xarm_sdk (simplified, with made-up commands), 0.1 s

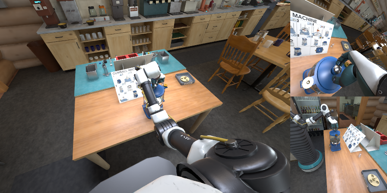R 557 -343 316, -1 0 -100, 64 -77 0, 39, tips 15 20 124, 23 73 125, 6 73 125, -10 41 61, -22 39 56. Base. Head -25 48. Camera 63 -36 839, 61 -28 -74, -42 -91 0
arm.set_servo_cartesian([556.7, -343.4, 315.7, -179.8, 0.3, 39.6])
arm.set_gripper_position(342)
arm.move_thumb(15.2, 19.5, 124.4)
arm.move_index(23.5, 73.2, 125.0)
arm.move_middle(6.2, 73.3, 125.2)
arm.move_ring(-10.3, 40.8, 61.3)
arm.move_little(-21.5, 39.5, 56.2)
base.move(0.0, 0.0, 0.0)
head.move(-24.9, 48.0)

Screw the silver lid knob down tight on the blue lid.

arm.set_servo_cartesian([557.7, -343.5, 316.3, -179.7, 0.3, 70.7])
arm.set_gripper_position(343)
arm.move_thumb(15.4, 19.7, 124.4)
arm.move_index(23.5, 73.3, 125.0)
arm.move_middle(6.2, 73.4, 125.2)
arm.move_ring(-10.3, 40.9, 64.2)
arm.move_little(-21.6, 39.5, 57.8)
head.move(-24.8, 48.1)
